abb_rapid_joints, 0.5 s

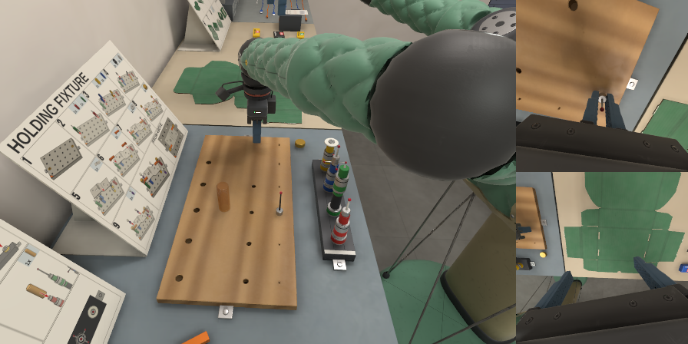R joints 53 90 -25 115 -78 115 -152, 528 -613 273, 0 0 -100, 0 -100 0, 110. L joints 106 -5 -107 89 106 -72 76, 648 -323 32, 1 0 -100, -22 -98 0, 13. Torso joints 580. Base. Camera 799 336 516, -17 -72 -67, -98 22 1
T_ROB_R: MoveAbsJ [52.8,89.6,-24.8,115.1,-77.9,115.1,-152.0], vmax, fine, tool0;
T_ROB_R: g_MoveTo 110.0;
T_ROB_L: MoveAbsJ [105.9,-4.8,-107.5,88.7,106.2,-71.9,75.9], vmax, fine, tool0;
T_ROB_L: g_MoveTo 13.4;
Set_torso [580.2];
Set_base [0.0,0.0,0.0];

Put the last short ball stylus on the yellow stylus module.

T_ROB_R: MoveAbsJ [52.8,89.6,-24.8,115.0,-77.9,115.1,-152.1], vmax, fine, tool0;
T_ROB_L: MoveAbsJ [115.6,1.7,-107.9,103.6,112.1,-68.8,115.9], vmax, fine, tool0;
T_ROB_L: g_MoveTo 0.3;
